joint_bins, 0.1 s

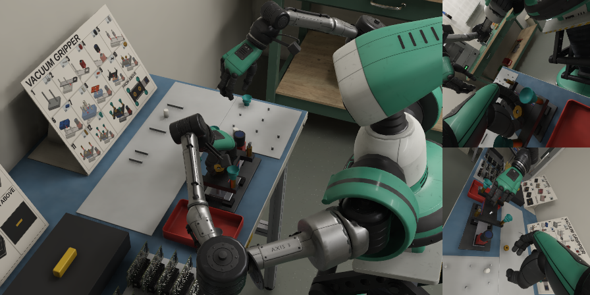R joints 86 67 -52 119 95 -76 -13, 478 -186 173, 14 -9 -99, 49 87 0, 37, tips 15 21 124, 23 73 125, 7 73 126, -10 40 66, -21 39 59. L joints 95 47 -74 108 115 -74 -58, 439 47 109, 15 -7 -99, 42 91 0, 20, tips 14 -31 124, 24 -66 125, 6 -66 125, -10 -40 63, -21 -39 57. Torso joints 190. Base. Camera 28 1088 1169, 27 -70 -66, -93 -36 0

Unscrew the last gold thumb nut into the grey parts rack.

128 128 128 128 128 128 128 98 128 128 128 128 128 128 128 128 128 128 128 128 128 128 128 134 134 123 144 100 139 183 12 128 127 128 128 129 128 129 129 128 128 128 127 128 128 128 128 128 128 128
